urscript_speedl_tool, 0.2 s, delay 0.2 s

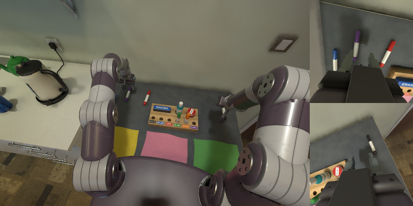R 373 632 439, 21 82 54, 93 0 -37, 44. L -172 717 637, 2 99 15, 98 1 -17, 46. Base. Head 10 55. Camera 1607, 0 82 58, 100 0 0

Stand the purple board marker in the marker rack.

speedl(in_tool([0.014, 0.025, 0.020, -0.05, -0.17, 0.02]), a=5) # right
rq_move(124) # right
speedl(in_tool([0.017, -0.025, 0.011, 0.00, 0.00, 0.00]), a=5) # left
rq_move(130) # left
set_base([0.000, 0.000, 0.00])
set_head([0.00, 0.00])
